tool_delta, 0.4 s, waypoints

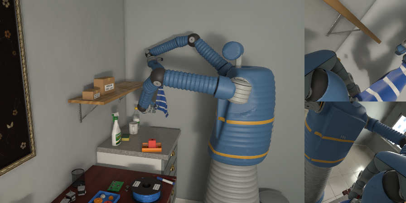R 68 306 2081, 5 99 -11, 36 -12 -92, 0, tips 27 67 195, 38 89 200, 7 85 198, -22 84 193. L 30 482 2035, 69 33 65, 69 0 -73, 0, tips 25 -63 198, 38 -84 201, 7 -80 198, -22 -81 194. Camera 1637, 0 21 98, 100 0 0

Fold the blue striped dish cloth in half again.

R498501511500498508500t503518493i498485495m501497499 L499522461508481498501t504473489i498519493m501504498r500500500
